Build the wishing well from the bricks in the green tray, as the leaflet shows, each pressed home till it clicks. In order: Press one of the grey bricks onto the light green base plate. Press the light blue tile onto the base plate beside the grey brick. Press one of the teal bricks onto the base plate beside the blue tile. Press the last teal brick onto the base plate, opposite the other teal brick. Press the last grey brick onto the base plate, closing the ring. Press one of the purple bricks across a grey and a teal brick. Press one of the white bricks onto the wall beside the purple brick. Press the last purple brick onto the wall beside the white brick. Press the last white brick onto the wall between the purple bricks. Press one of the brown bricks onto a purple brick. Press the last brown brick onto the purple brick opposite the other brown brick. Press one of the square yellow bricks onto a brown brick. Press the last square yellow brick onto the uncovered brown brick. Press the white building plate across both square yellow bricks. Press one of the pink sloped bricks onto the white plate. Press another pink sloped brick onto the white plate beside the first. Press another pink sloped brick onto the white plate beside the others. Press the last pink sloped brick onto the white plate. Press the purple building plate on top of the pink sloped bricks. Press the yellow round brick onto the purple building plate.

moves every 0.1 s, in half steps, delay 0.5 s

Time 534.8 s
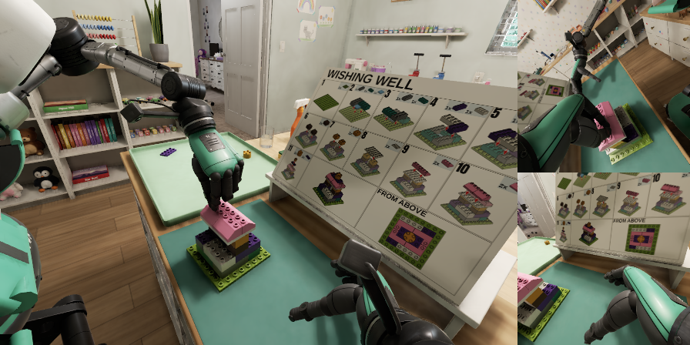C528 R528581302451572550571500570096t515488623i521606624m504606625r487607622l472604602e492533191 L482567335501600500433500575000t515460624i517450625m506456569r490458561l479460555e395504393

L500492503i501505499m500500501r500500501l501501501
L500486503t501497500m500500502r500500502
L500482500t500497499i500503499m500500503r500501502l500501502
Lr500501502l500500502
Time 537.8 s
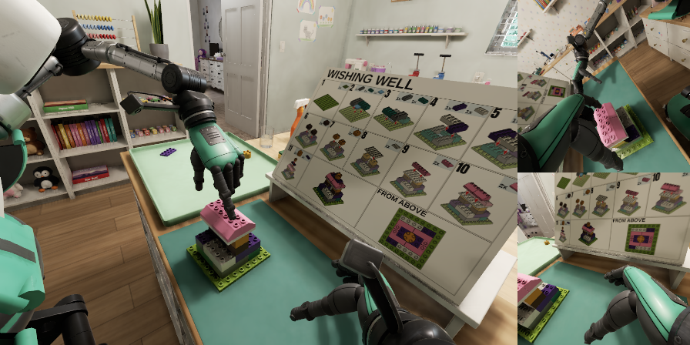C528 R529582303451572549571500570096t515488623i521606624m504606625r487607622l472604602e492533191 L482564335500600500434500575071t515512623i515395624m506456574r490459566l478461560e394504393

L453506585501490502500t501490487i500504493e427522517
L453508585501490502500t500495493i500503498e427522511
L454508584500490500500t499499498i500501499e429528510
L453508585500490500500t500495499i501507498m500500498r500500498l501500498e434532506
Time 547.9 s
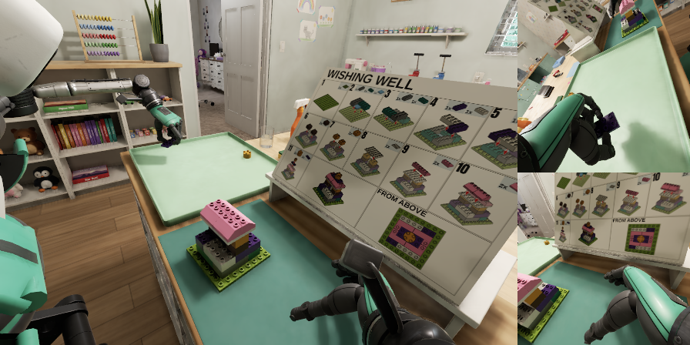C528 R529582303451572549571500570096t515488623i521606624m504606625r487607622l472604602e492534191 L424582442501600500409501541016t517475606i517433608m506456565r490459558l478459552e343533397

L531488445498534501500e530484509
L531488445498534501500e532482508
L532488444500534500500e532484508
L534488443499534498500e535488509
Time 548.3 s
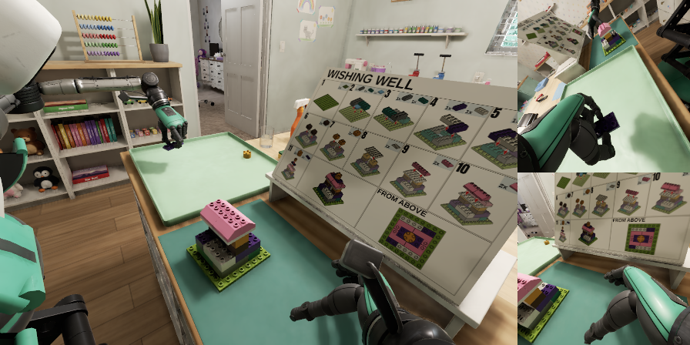C528 R529582303451572549571500570096t515488623i521606624m504606625r487607622l472604602e492533191 L432579428501600500424501565016t517475606i517433608m506456565r490459558l478459552e348530399

L535486444499534498500
L534486446500534500500
L530488444500534500500
L530488444498534501500
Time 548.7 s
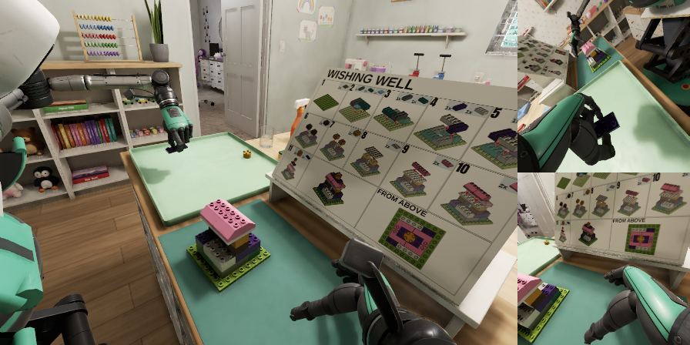C528 R529582303451572549571500570096t515488623i521606624m504606625r487607622l472604602e492533191 L438576416500600500443500582016t517475606i517433608m506456565r490459558l478459552e354527401

L531488445498534501500e548484503
L534488446500534500500e550482502
L534488446500534500500e550484499
L532488444500534500500e553490497
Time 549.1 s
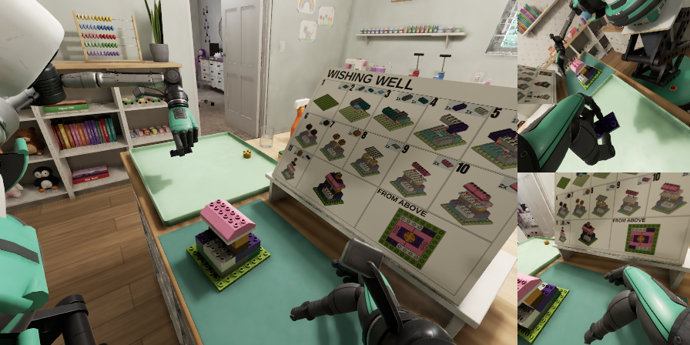C528 R529581303451572550571500570096t515488623i521606624m504606625r487607622l472604602e491534191 L446574404500600500466500594016t517475606i517433608m506456565r490459558l478459552e363525402

L532486444499534498500e552488495
L530488444497532500500e555488492
L530488444500532500500
L531490445500534500500
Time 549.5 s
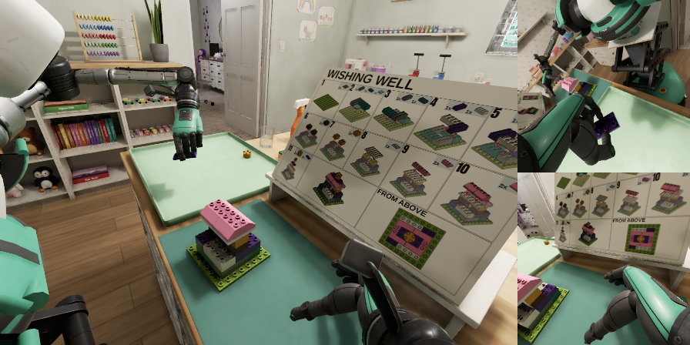C528 R529582303451572549571501570096t515488623i521606624m504606625r487607622l472604602e491534191 L452572394499600499488500599016t517475606i517433608m506456565r490459558l478459552e371522403

L531490445500534500500
L534486446500534500500
L532486444500534500500e563486476
L532486444500534500500e565488472
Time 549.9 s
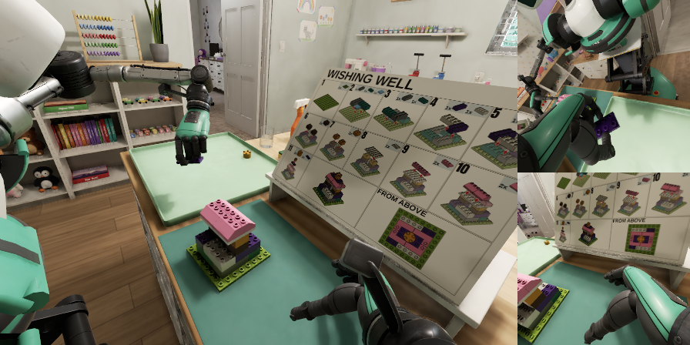C528 R529581303451572550571500570096t515488623i521606624m504606625r487607622l472604602e492533191 L459568380500600499516501599016t517475606i517433608m506456565r490459558l478459552e385519401

L532488444500534500500e565492469
L534488446500534500500e564492465
L532488444500534500500e562494462
L532488444500532500500e559496459
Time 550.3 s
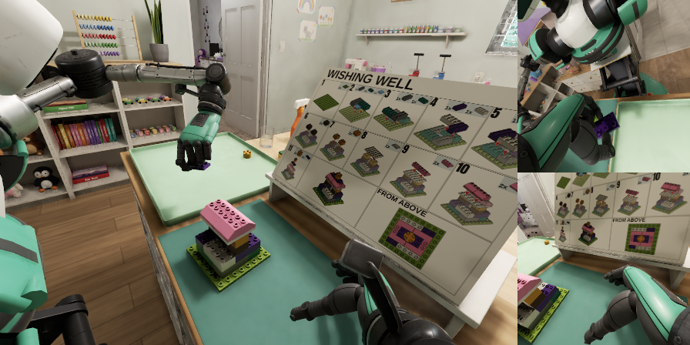C528 R529582303451572549571500570096t515488623i521606624m504606625r487607622l472604602e492534191 L466566369499600499541501591016t517475606i517433608m506456565r490459558l478459552e399517397

L533490441500530500500e558496454
L538498435499520498500e559498452
L543508428500510500500
L544510433
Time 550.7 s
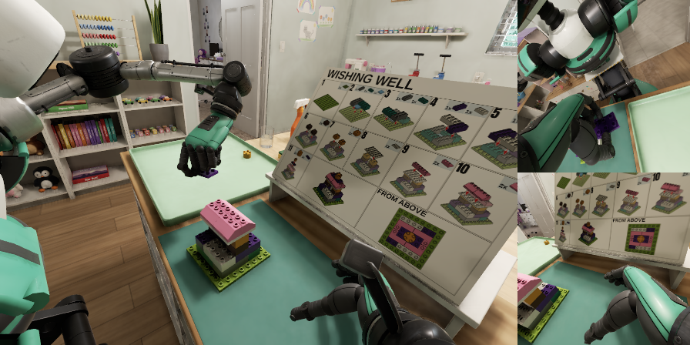C528 R529582303451572549571501570096t515488623i521606624m504606625r487607622l472604602e491534191 L474564357499600500563501578016t517475606i517433608m506456565r490459558l478459552e413516390

L536510442
L524514459500500497500
L514520476e519524488
L509520488e512528499
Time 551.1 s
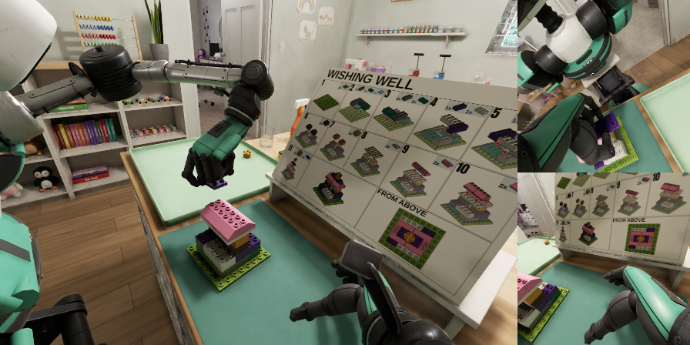C528 R528582303451572549571501570096t515488623i521606624m504606625r487607622l472604602e492533191 L482563343498600500574501567015t517475606i517433608m506456565r490459558l478459552e425516380

L505514496e507522502
hold
hold
hold
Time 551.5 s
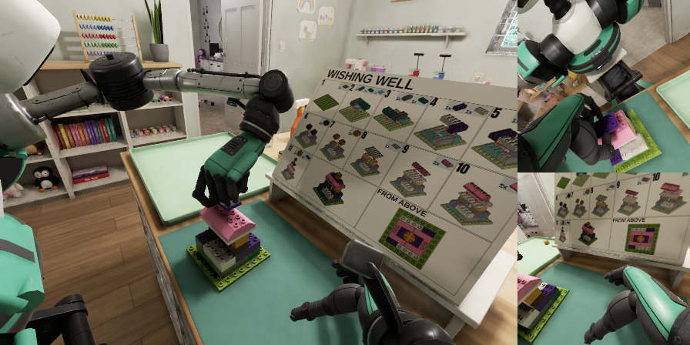C528 R529581303451572550571500570096t515488623i521606624m504606625r487607622l472604602e492533191 L488566334499600500574501567015t517475606i517433608m506456565r490459558l478459552e431518374

hold
hold
L500502500501500502500
L499502498502500503500
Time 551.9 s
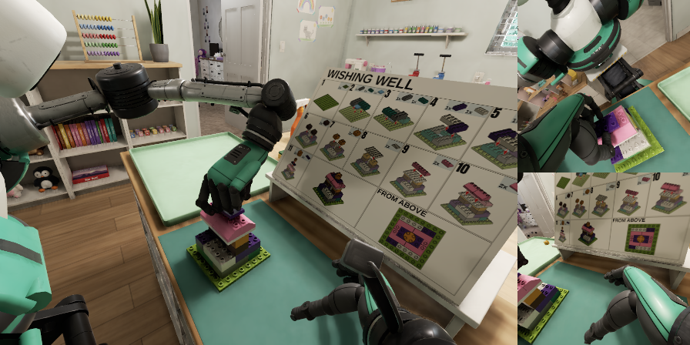C528 R529581303451572550571500570096t515488623i521606624m504606625r487607622l472604602e491534191 L489568333499600500574501567015t517475606i517433608m506456565r490459558l478459552e433523373

L499502498505500506500
L499502498506500508500e512510486
L499502498507500509500e512514486
L497502500507500509500e512512486
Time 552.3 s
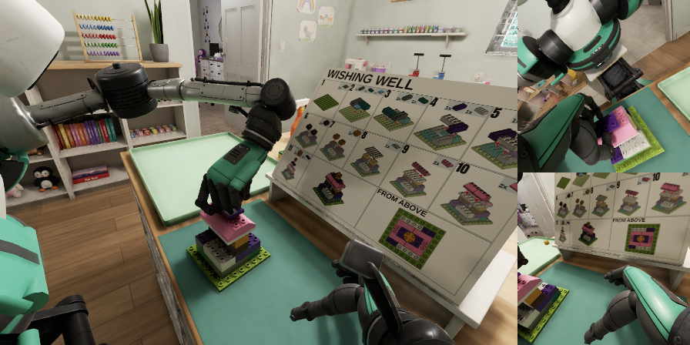C528 R529582303451572549571500570096t515488623i521606624m504606625r487607622l472604602e491534191 L488568333499600500574501567015t517475606i517433608m506456565r490459558l478459552e433523373

L498506501506502508500e510510490
L500500500504502505500e507502492
Le503502495
hold
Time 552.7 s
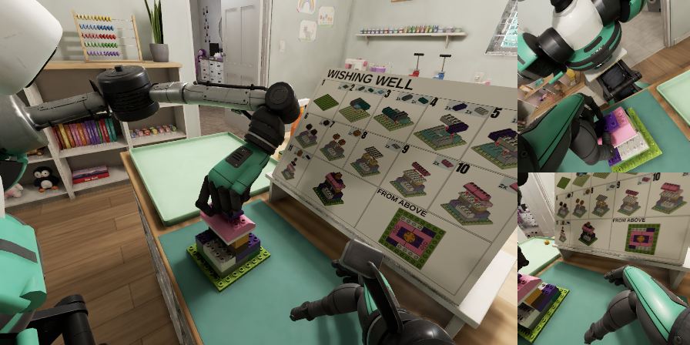C528 R529581303451572550571500570096t515488623i521606624m504606625r487607622l472604602e492533191 L488569333493600504574502567015t517475606i517433608m506456565r490459558l478459552e435524371

hold
hold
L501502502
L501502502t499498499i501505498r500499499
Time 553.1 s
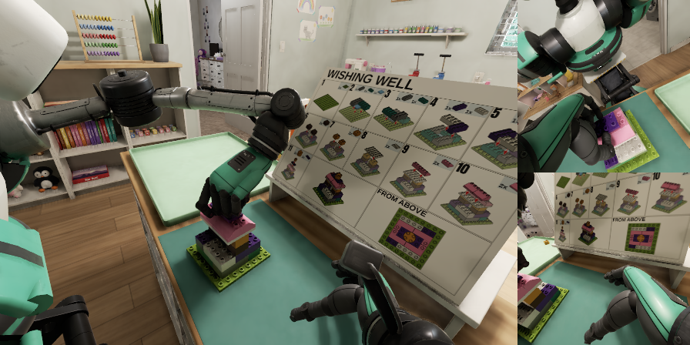C528 R529582303451572549571501570096t515488623i521606624m504606625r487607622l472604602e491534191 L488570333489599507575503566015t517475606i517433608m506456565r490459558l478459552e437526369

L500502500
L499504498
hold
L500500500
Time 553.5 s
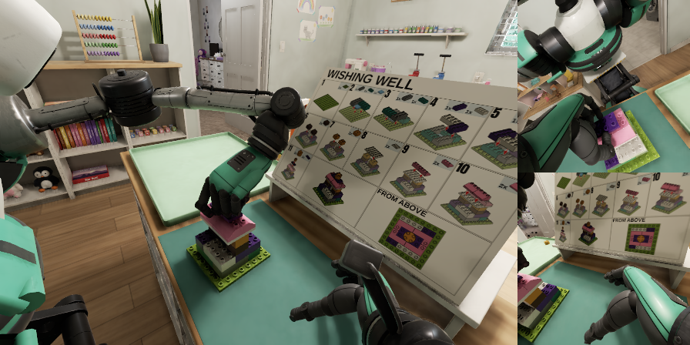C528 R529582303451572549571501570096t515488623i521606624m504606625r487607622l472604602e492533191 L488570333489599507575503566015t517475606i517433608m506456565r490459558l478459552e437526369

hold
hold
hold
hold
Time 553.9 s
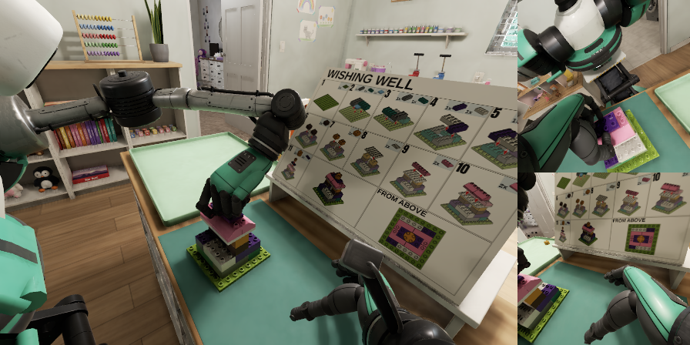C528 R529582303451572549571500570096t515488623i521606624m504606625r487607622l472604602e492533191 L488570333489599507575503566016t517475607i517433607m506456565r490458557l478459552e437526369

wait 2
Lt499499500i500502500
Lt500501500i500499500
hold
Lt500502500i500498500
Lt500503500i500498500
Lt499505500i499496500
Lt499505500i499494500m500501504r500501504l500500502
Lm500500506l500500503
Lm500501507l500501504
Lm500500505r500502504l501502505
Lm500500504l500502503
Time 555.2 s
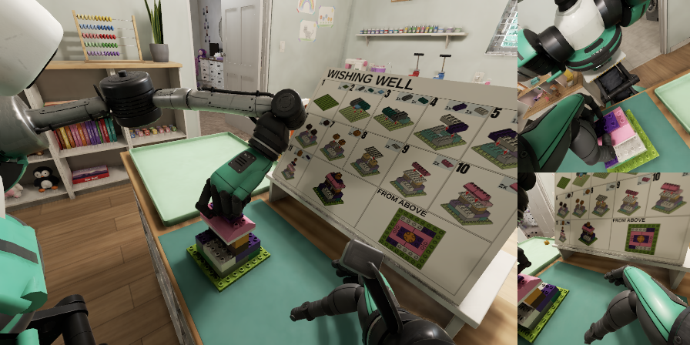C528 R529582303451572549571500570096t515488623i521606624m504606625r487607622l472604602e492534191 L488570333489599507575503566021t517479607i517429608m506456565r490458557l478459552e437526369

L500498500r500501503l500501503
L500496500r500500502
L497492500r500499502
L497488500
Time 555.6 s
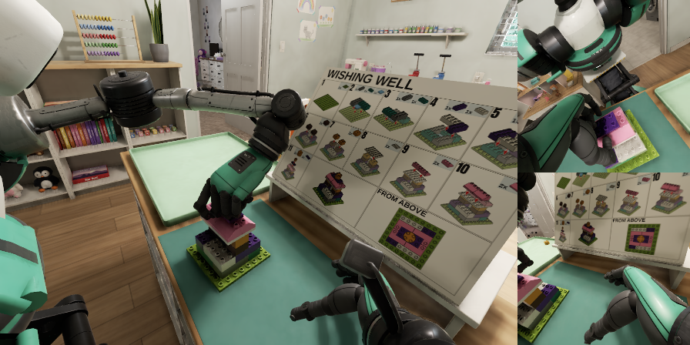C528 R529582303451572549571500570096t515488623i521606624m504606625r487607622l472604602e492533191 L488570333489599507575503566026t516482607i516425608m506457572r490459562l479460556e437526369

L498482501498498497500
L498476501495498494500
L500472503494498489500
L500474503493500488500
